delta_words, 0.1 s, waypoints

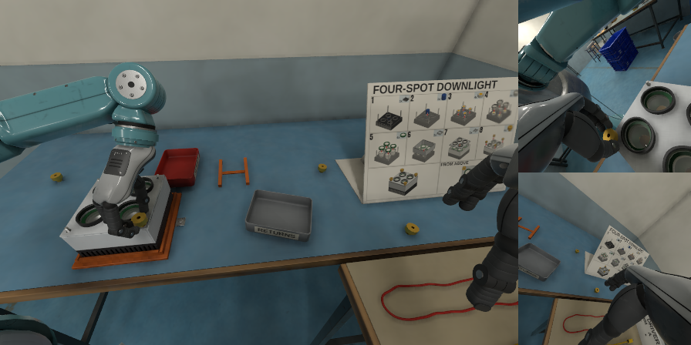R 208 188 116, 0 100 0, 46 0 89, 96, tips 15 -12 123, 21 106 124, 4 106 125. L -226 320 240, -1 100 0, 19 0 98, 24, tips 16 -26 124, 23 -61 124, 5 -69 126. Base. Camera 439, 0 66 75, 100 0 0

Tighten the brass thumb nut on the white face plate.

R right 0 L right 1 tipaway 0 open 25t497513499i498480500m499493499 B500500500
